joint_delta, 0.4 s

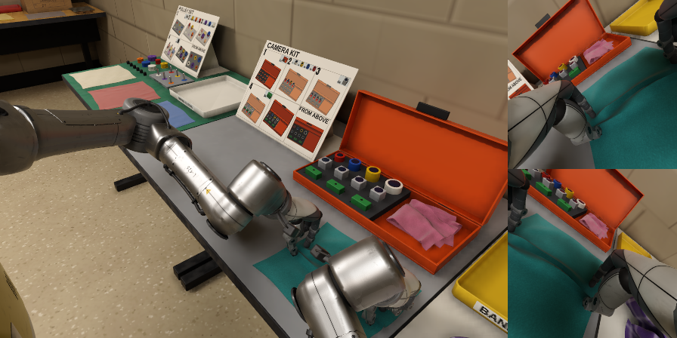R joints 41 38 -54 116 23 -86 65, 623 -115 16, 0 0 -100, 100 8 0, 12, tips 15 29 134, 17 69 136, 7 47 80, -11 43 71. L joints 59 43 -77 119 27 -86 95, 608 84 17, 1 -1 -100, -100 -8 -1, 9, tips 16 -33 135, 16 -70 136, 7 -47 80, -11 -43 71. Torso joints 622. Base. Camera 227 -313 585, 45 70 -56, 84 -55 0

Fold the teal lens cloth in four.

R500499499498500501500490t501506500i501491500m500500500r500500500 L499499499498502502499491t501492500i501509500m500500500r500500500 B500500500
